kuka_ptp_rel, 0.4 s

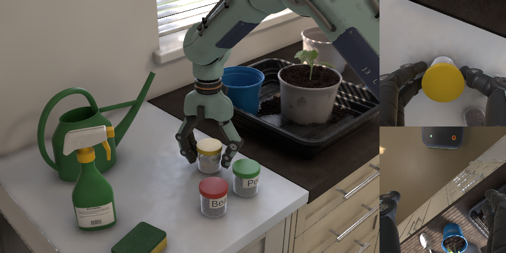R joints -33 30 5 80 -49 100 -79, 531 29 309, 0 0 -100, 0 100 0, 152, tips 0 -92 177, 15 90 178, -15 90 178. L joints 36 27 -7 90 -32 59 19, 479 651 33, 0 0 -100, -38 -92 0, 58, tips 0 43 177, 15 -38 178, -15 -38 178. Torso joints 541. Camera -449 607 654, 86 8 -50, 8 -100 -3

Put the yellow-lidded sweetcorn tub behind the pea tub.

R: PTP_REL {A1 0.00, A2 -0.03, A3 0.01, A4 0.05, A5 0.01, A6 -0.03, A7 0.02}
L: PTP_REL {A1 -0.16, A2 -0.52, A3 -0.03, A4 0.09, A5 -0.14, A6 0.53, A7 -0.17}
L: GRIP(91.1)
L: SET_thumb({thumb_x 0.0, thumb_y 12.4, thumb_z 0.0})
L: SET_index({index_x 0.0, index_y -13.6, index_z 0.1})
L: SET_middle({middle_x 0.0, middle_y -13.3, middle_z 0.1})
